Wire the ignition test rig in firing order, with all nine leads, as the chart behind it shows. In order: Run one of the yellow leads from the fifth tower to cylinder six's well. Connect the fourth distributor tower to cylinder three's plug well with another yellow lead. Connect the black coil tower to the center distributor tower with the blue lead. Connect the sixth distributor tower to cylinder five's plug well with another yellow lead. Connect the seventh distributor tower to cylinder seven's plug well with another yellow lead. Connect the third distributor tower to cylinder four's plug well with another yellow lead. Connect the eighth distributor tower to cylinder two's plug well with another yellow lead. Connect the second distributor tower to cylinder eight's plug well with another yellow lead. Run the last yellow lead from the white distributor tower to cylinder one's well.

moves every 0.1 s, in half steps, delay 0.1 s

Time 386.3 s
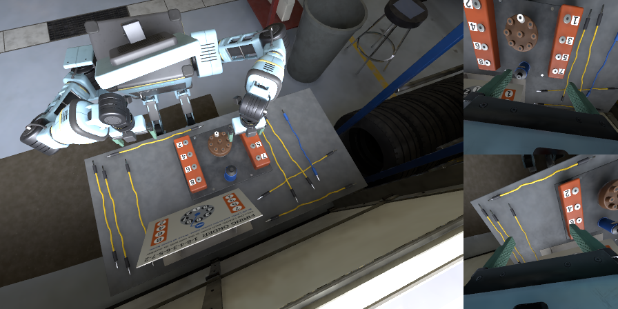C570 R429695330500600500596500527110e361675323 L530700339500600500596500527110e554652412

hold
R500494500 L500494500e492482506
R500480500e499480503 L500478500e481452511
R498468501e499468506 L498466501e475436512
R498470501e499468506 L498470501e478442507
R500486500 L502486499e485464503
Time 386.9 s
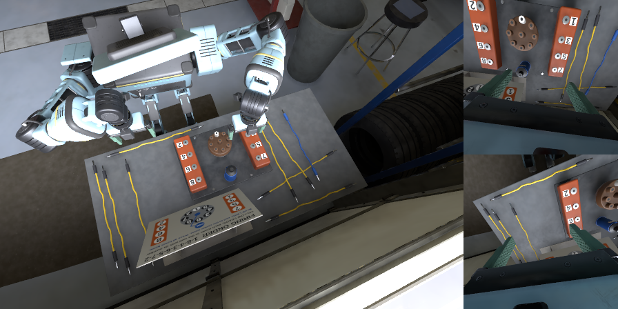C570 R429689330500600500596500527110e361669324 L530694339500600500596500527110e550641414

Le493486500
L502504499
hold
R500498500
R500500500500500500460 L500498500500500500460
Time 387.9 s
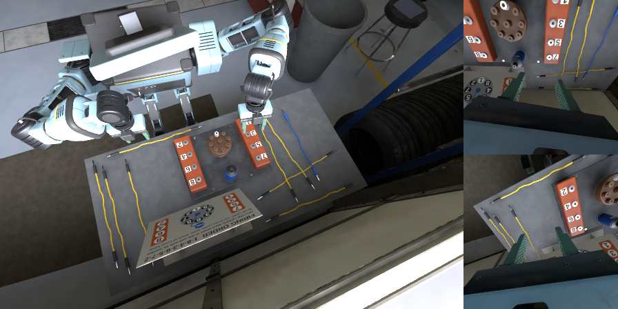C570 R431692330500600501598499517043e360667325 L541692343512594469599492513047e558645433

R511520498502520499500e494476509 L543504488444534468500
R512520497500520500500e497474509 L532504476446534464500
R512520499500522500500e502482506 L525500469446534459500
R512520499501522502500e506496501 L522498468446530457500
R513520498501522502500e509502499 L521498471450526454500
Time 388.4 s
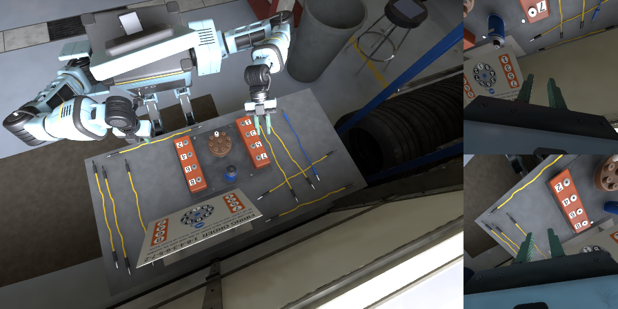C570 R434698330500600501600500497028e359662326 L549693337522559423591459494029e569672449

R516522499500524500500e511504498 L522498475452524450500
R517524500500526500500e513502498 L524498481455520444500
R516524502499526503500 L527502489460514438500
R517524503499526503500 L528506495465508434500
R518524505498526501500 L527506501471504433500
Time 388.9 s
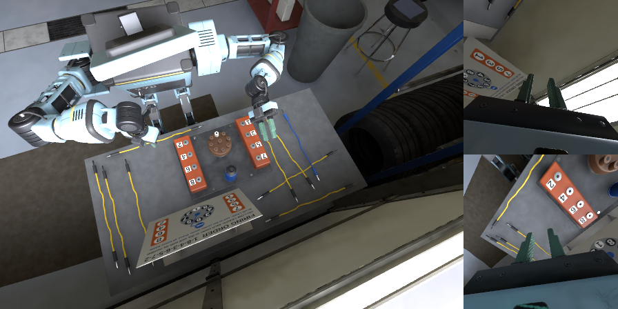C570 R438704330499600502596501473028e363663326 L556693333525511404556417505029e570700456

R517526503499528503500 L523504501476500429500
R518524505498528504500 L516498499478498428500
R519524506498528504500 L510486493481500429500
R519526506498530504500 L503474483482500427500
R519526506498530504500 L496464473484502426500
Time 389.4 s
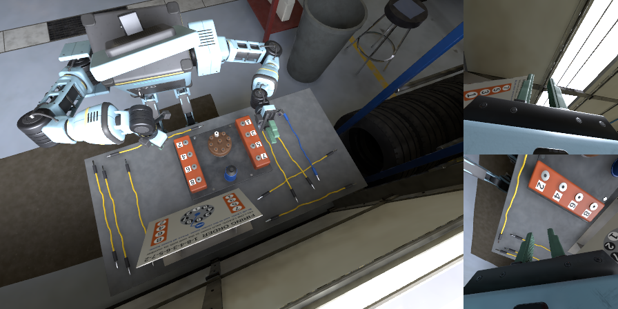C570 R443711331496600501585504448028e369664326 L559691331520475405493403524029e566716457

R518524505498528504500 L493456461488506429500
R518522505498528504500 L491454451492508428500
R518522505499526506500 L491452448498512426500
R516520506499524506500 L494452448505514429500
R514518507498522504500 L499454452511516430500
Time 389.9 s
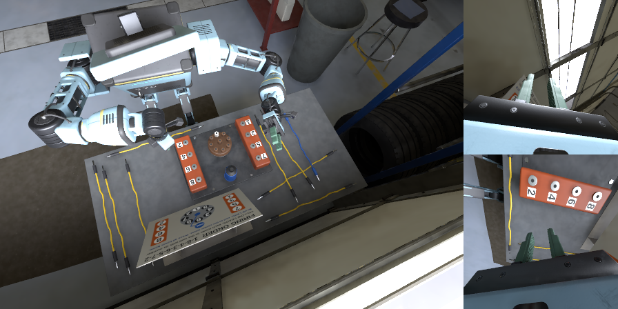C570 R448717333491600501569507428028e377664326 L557679318489467406436430532029e568718444

R513516505497520502500e521492505 L505458461514518432500
R513514505497520502500 L511464473519520436500
R513514505499518503500 L515470490523524438500
R512514507499514503500 L515476504523524445500
R509510503499512503500 L511482512521522457500
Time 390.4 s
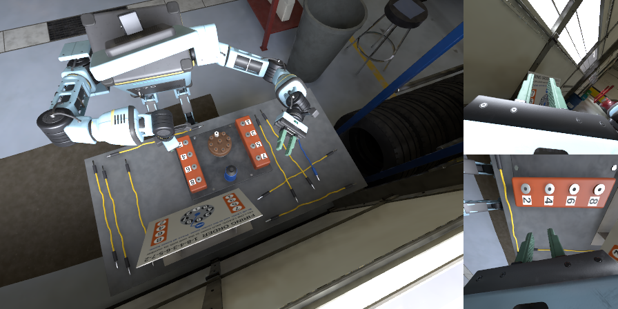C570 R452721334488599501555507417028e382664327 L560670312459499409413471540029e569709428

R506506501498508501500 L505490514515516473500
L501496509507506488500
hold
hold
hold
B501499498
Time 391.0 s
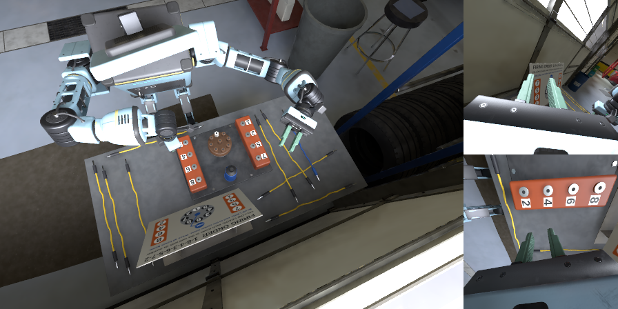C570 R453722335487599500552507415028e383664327 L560669314454510412413479544029e570705425

B502495493
B504489485
B507484476
B509479468
B510474462
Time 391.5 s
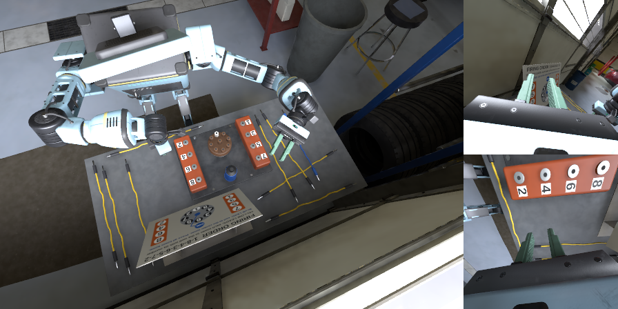C570 R440722329487599501546507411028e370664326 L546669301448510415416479550029e563705410

B512470457
B513468453
B514466450
B514464447
B514463446
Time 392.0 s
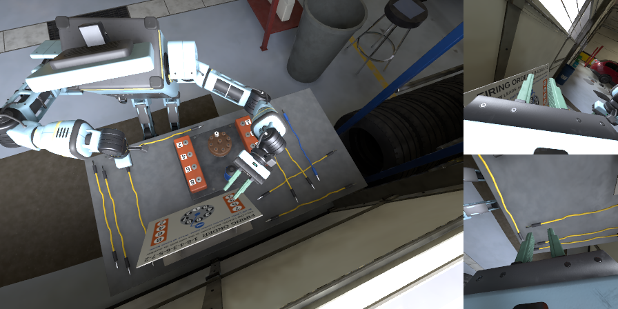C570 R404722316488599504529507405028e334664326 L503669269433510426426479564029e539705374

B514463447
B514464449
B513467451
B512470456
B510474461
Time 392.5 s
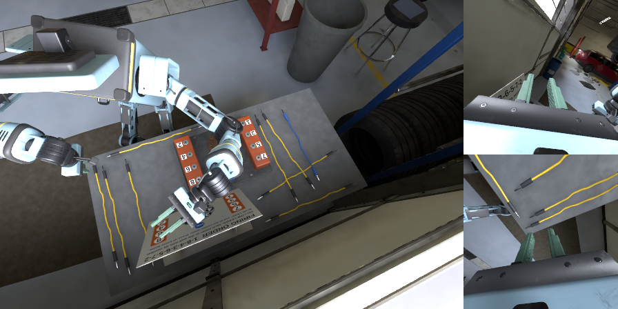C570 R364722311489599506511507401028e298664334 L452669246420510440440479577029e508705342

B509478467
B507483474
B505488482
B503493490
hold
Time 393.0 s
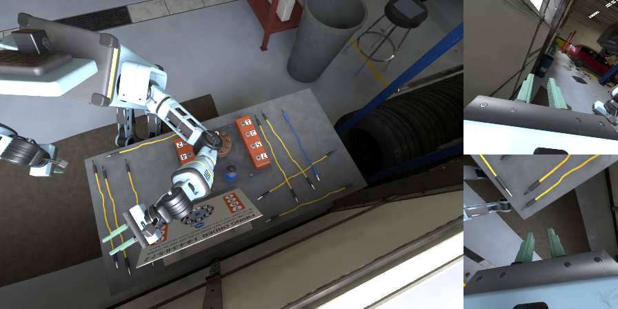C570 R346722311490599507502507400028e282664340 L428668239415510448447479582029e492705329

hold
hold
hold
hold
hold
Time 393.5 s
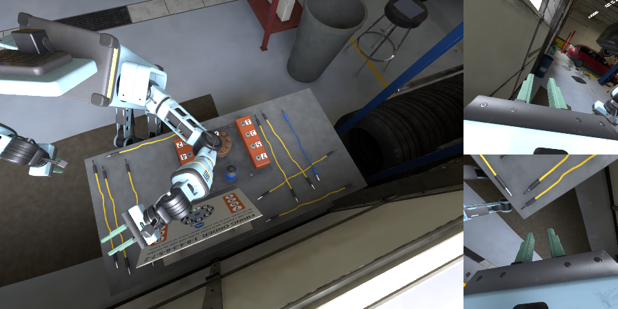C570 R346722311489599507502507400028e282664340 L428668239415510448447479582029e493705329

hold
R499518496489502495500 L493524500492508481500
R499538491478506489500 L483548500486514461500
R497554488471510486500 L472566497480522446500
R500562486467514484500 L471574496476526436500
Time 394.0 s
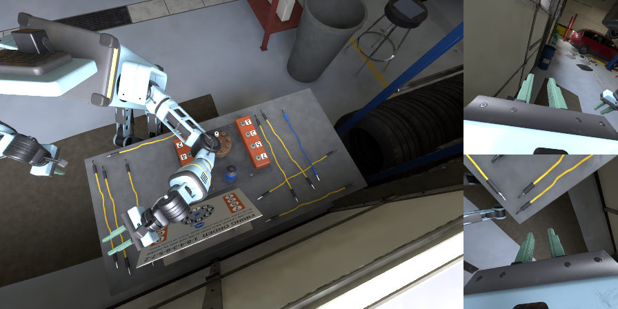C570 R346729309496600493498493400028e277666341 L425677239415527454452500588029e489705326

R508562490468520485500 L471582496475530435500
R514554493472526487500 L472584495475530435500
R521546495479534490500 L474586494477532434500
R527542496484538494500 L474586491478532435500
R531538496489544495500 L475588488478534435500
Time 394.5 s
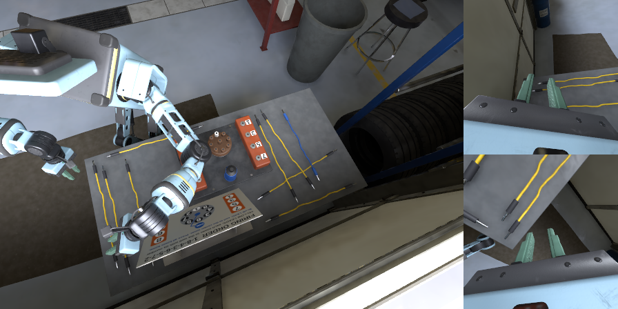C570 R350744307500595470470471409028e277672339 L417700237433566466493540591029e480703317

R532534500497546495500e553514478 L477588484478536435500
R531528503505548494500 L478586481481536436500
R531524503513548494500 L478586481481536436500
R529518504523544494500 L478588479482538435500
R529508504530542494500 L480586477485538435500
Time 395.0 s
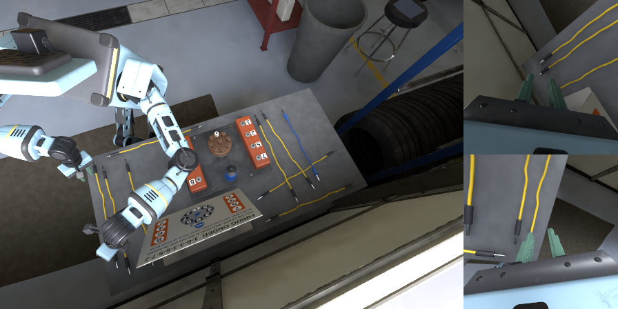C570 R359751308493598480432480429028e290678334 L411725232471590468551543575029e468702309

R528498505532542498500 L478580479485538435500
R527492508534540501500 L478576481483538436500
R529490511536536502500 L479576480484536438500
R529494511534530504500 L481578476485534442500
R522510511525520505500 L489572476489524459500
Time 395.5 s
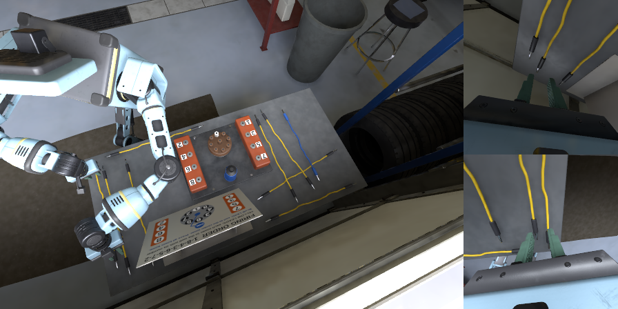C570 R367750310491598515411499454028e301684331 L405746226513590458589508545029e453705303

R511524509515512504500 L498558482493514476500
R503520508 L500532490
L501510497499502498500
R500500500 L500500500
hold
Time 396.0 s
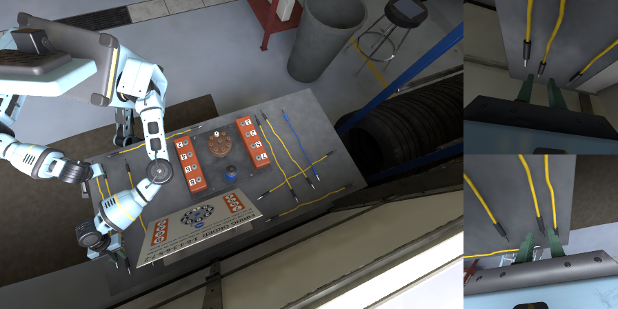C570 R368753312490597522409500459028e304687331 L405754223520587454592500539029e449707303

R500504500 L499504498
R496526508503502501500 L503522491
R493548514503504501500 L506540481
R493556514 L510550476
R493550512 L509546477
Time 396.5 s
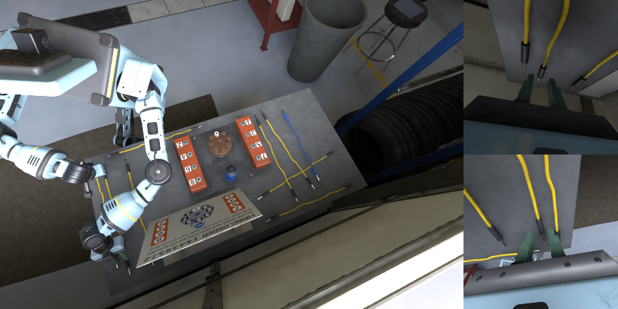C570 R367762314490597523408500461028e303692331 L406762220519587454592500539029e447710303

R494540509 L508538483
R496528508500502500472 L504526488500500500471
R498514504 L503512493
R498504501500500500500
hold
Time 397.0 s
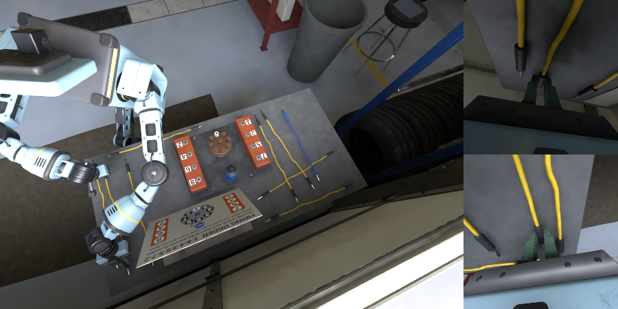C570 R366768315490597523408500461014e302695331 L407768217520587454592500539014e444712303

R499500498 L500496500498500501500
R494484492500496493500 L496470505501496512500
R489468481502490484500 L493440512501490523500
R479462466500484476500 L489410527503484539500
R473464453499482467500 L485396539505478550500
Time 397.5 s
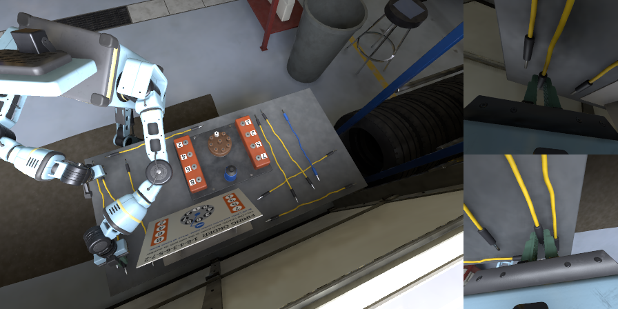C570 R363763311499597523411510455014e296694332 L406756220507589456588515546013e451709304

R471464447497482461500 L484390545506476552500
R473462443494482458500 L479388548509476552500
R477454438489484455500 L475392553513476551500
R478442433485486450500 L472400558517474549500
R479430427484488448500 L467408561521472546500
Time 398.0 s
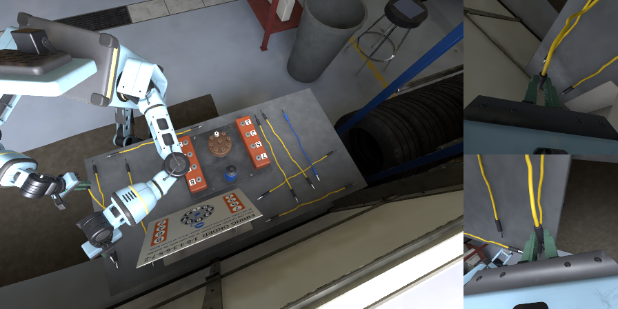C570 R357750295535592518430539439014e279697336 L400726234474589461559546567013e465703308

R482428427482492449500 L463418559522472543500
R488438440483496461500 L471438546518478534500
R493456461486498473500 L483458531513486523500
R499474481493498486500 L492478517506492513500
hold
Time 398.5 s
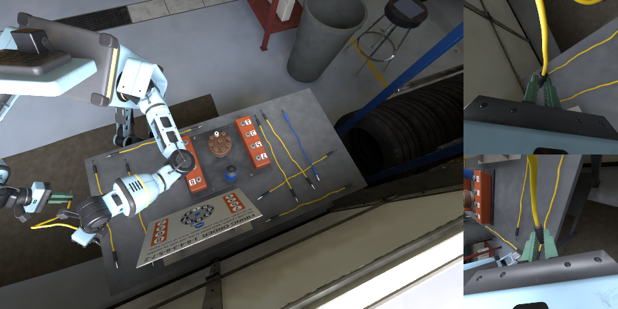C570 R353736282562578510448550431014e274700338 L394711245457584467532548581014e468701309

R502500499
hold
hold
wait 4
B498502502
B494506506
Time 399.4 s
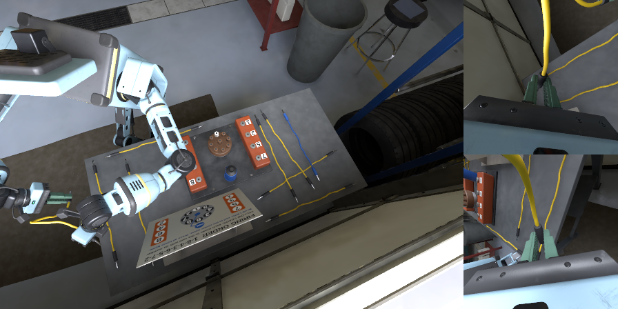C570 R354736282562578510448550431014e275700338 L394711245457584467532548582013e468701309

B490511510
B486515513
B482519516
R501500502 B479523520
B476526523
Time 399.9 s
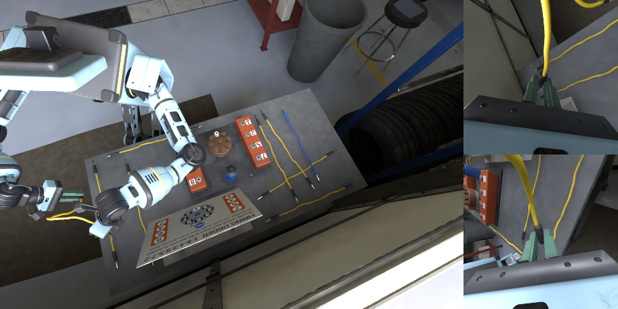C570 R369736286561578513451550428014e290700339 L411711251459584465528548583013e485701320

B473529526
B470531528
B468533530
B466535532
B465536533
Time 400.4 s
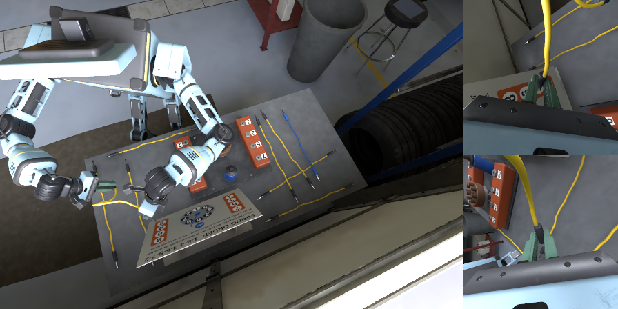C570 R403736298560578519459550424014e319700342 L448711267462584461519548585014e515701345

B465536533
B465536533
B466536532
B466535532
B468534530
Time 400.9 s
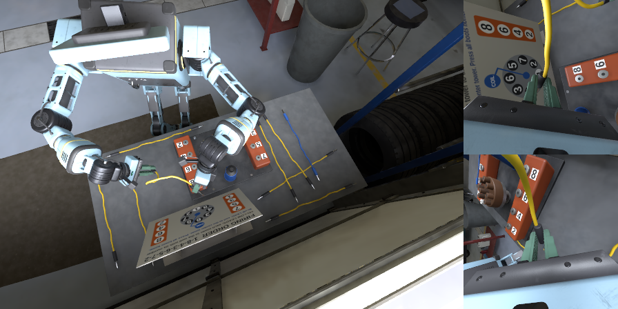C570 R441736317557578527469550419014e352700350 L490711292468584456508548587014e546701378

B470532529
B472529526
B475526524
B478523521
B481520518
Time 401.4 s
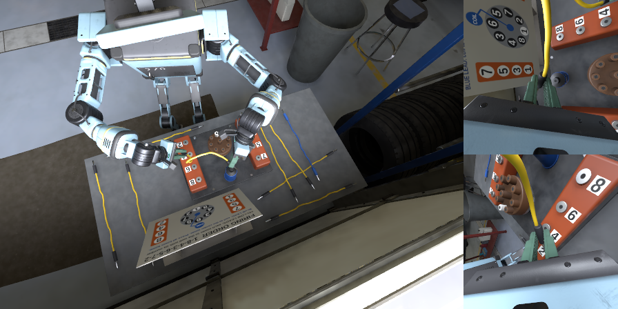C570 R470736336553578532477550416014e377700360 L521711317472584453499549587014e567701406

B485516514
B489512510
B493507507
B497503503
hold
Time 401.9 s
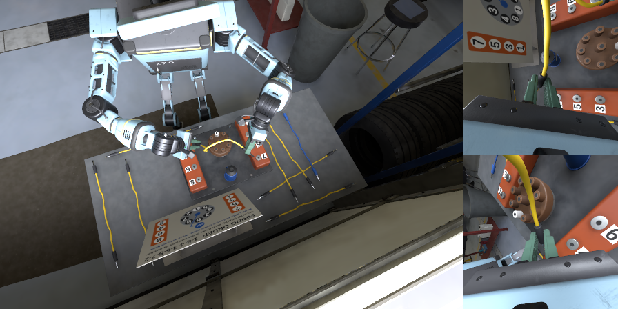C570 R482736345552578534481550415014e386700364 L534711328474584452496548587014e574701416

hold
hold
hold
hold
hold
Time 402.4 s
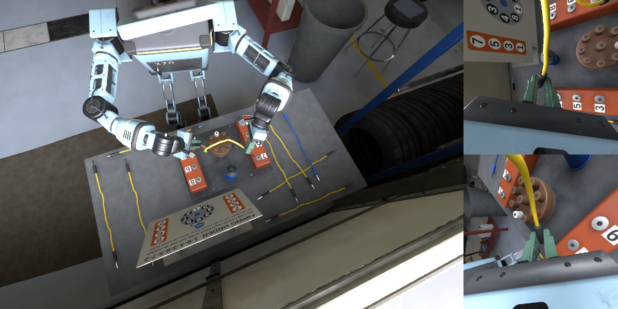C570 R481736344552578534481550416014e386700364 L533711327474584452496548587014e574701416

hold
hold
R497498481492500484500 L485502510500488517500
R492496460483498468500 L467506520500476536500
R490492446474498455500 L452510525502468549500
R492488442467498445500 L444512528503462558500
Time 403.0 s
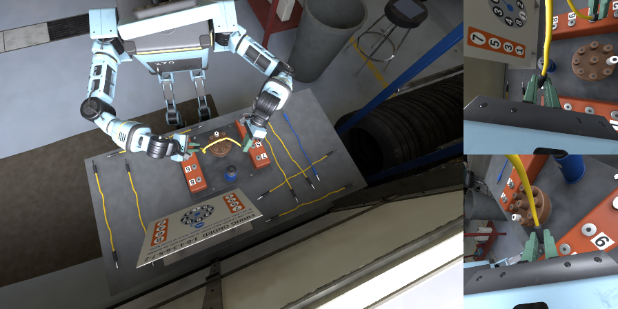C570 R480735337567569526492543410014e379705364 L527712331464577448471544585014e577706421

R492486442462500441500 L439518527504458563500
R490484446461500442500 L439524524506458562500
R490482449460502445500 L442526525507462560500
R491484455461506449500 L451524524508466558500
R494506473472506466500 L465534516505476543500
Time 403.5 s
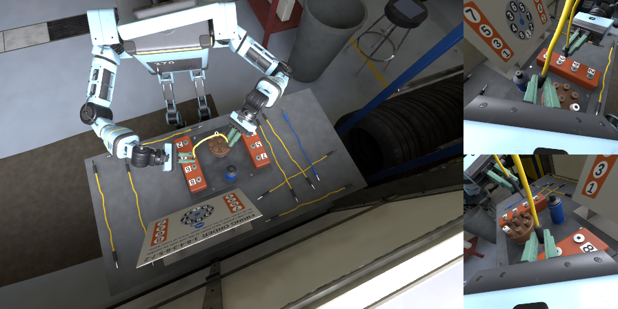C570 R477731323595532506504507400014e369724371 L512718338448555435426509567014e580720433

R497528488485504481500 L481544511503488522500
R501524497 L493530504501496509500
hold
hold
hold
hold
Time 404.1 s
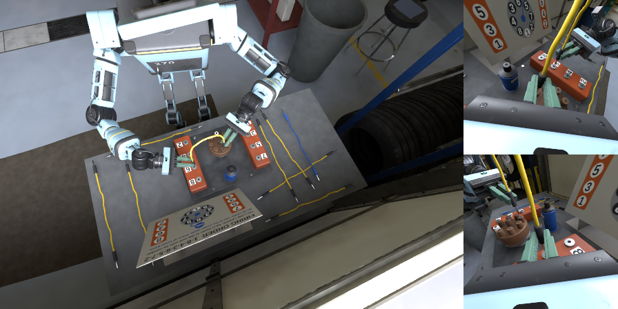C570 R477734321597524503503500400014e369730374 L509724339446550432422500563014e579724436

hold
L499500498
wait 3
L500500500
R500502500
R499508498 L499506498
R499518498499500498500 L497514499
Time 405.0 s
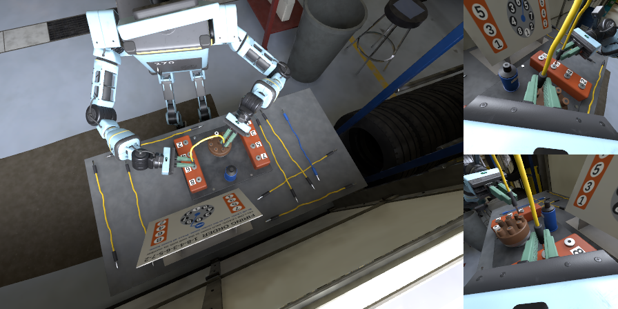C570 R477735321597524503503500400014e370730374 L509725339446550432422500563014e579724436

R501522497 L497520499
R502524499 L498522501
R501530502499500503500 L498530501
R501548502499500506500 L498542501503500498500
R503572501501500509500 L498552501508502497500
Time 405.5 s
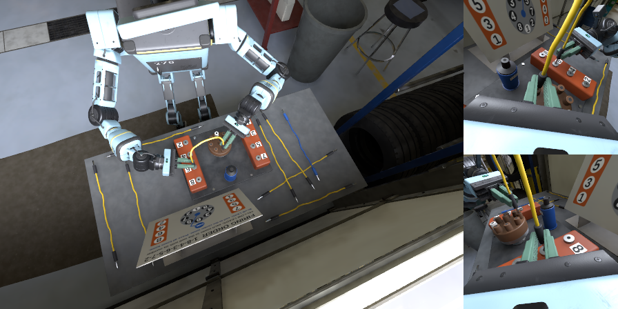C570 R476739321597523502503498400014e371733376 L509731339447549431421502562014e579727438

R503590498502500513500 L498564501511502498500
R504560499 L499560503511502495500
R503546501
R502540499 L498534501511502498500
R502530499502500506500 L500526500
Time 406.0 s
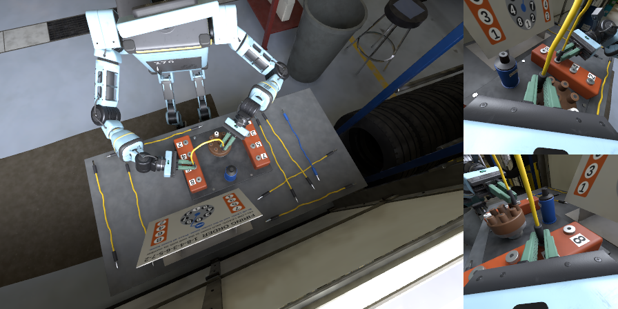C570 R477745321597524502503499400014e372735377 L509735339446549431422502562014e578729439

R504516499502500503500 L500512500506502498500
R504498499501500502500 L500498500504500499500
R504494499 L500494500503500501500
R504494499502500499500
hold
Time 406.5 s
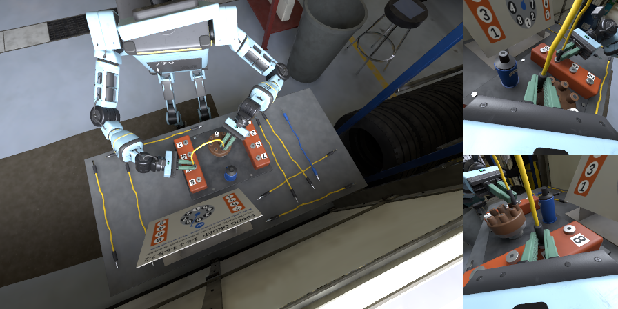C570 R477745321597525503503500400014e371735376 L509735339446550432422500562014e578728439

hold
R504494499499500498514 L500494500498500501515
L498494501498500501510
hold
R500502500
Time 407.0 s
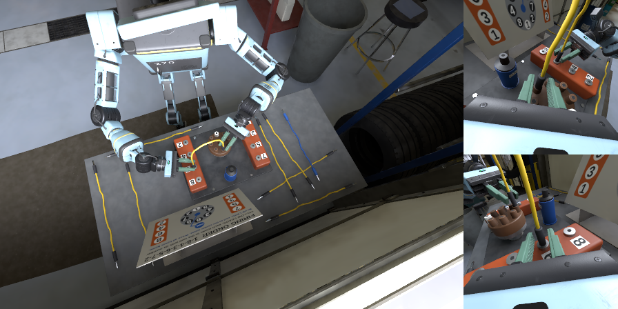C570 R477745321597524503503500400028e372734376 L509733339446550432422501562024e578728438

R487496499 L504496509500502500500
R457486500501500504500 L514478534500508500500e525470526
R426484502498496516500 L502464559498520497505
R409492504493488536500 L455464579493540493500
R401504507491482554500 L412472584493560490500
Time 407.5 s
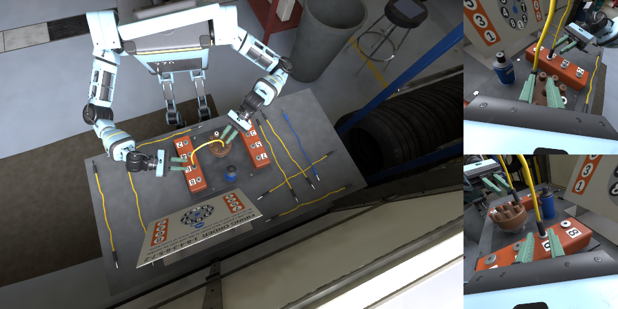C570 R463742321593537506507498400028e361728375 L506727351437550440433504574024e583722444

R397512509492482566500 L392478576500568493500
R394514511492484573500 L384476564510570493500
R390512519490488574500 L381466552525570490500
R391510528488490571500e466426496 L382458544538560481500
R395510530489490566500e470438501 L386456546547546466500
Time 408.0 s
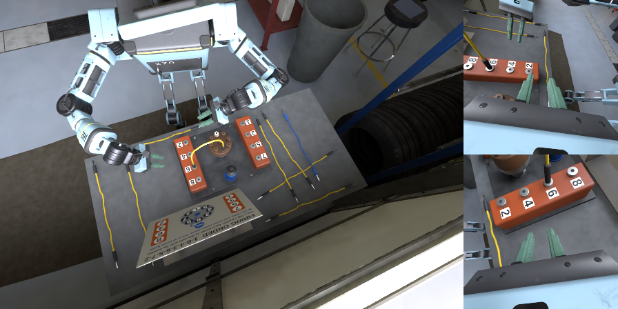C570 R435745326551586509521498402028e350707372 L476719367421561495488493599029e569721417

R398510531488492561500e473454506 L399466551547528451500
R401512529488494554500e472464509 L419486548540506441500
R403508527488494549500 L440512540529490432500
R401506529489494548500 L465542531515480429500
R399502530490494546500 L490568517502478428500
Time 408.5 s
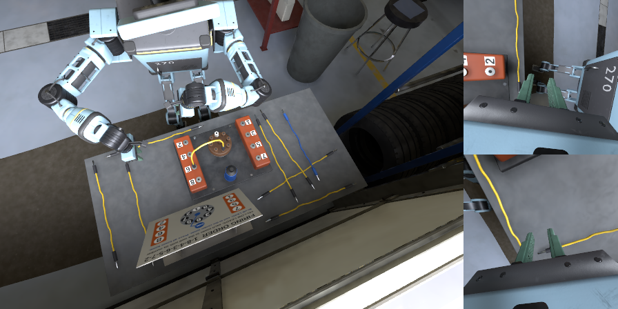C570 R407747334503600501527500404028e341697376 L456719379465591523479468592029e542700391

R397504534487494545500 L521596503493480430500
R397506534486494543500 L541610496487486434500e464474486
R408512529489496537500 L551612497485494445500e477458491
R425520522491496530500 L551602497488500457500e484466494
R451530514495498518500 L539578497493502476500
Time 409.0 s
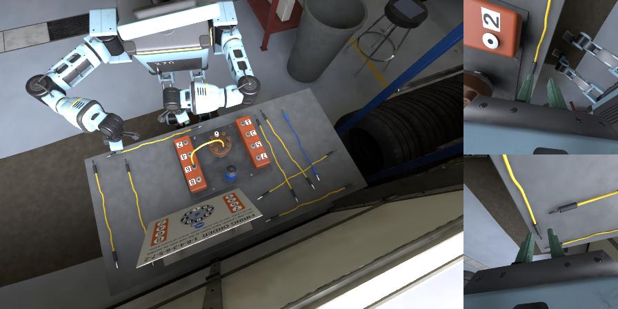C570 R382750342468594489531499405028e331696383 L466747379517598512458496591029e532691387

R473530506497498509500 L523552499497502488500
L510524500
R498504501501500502500
hold
hold
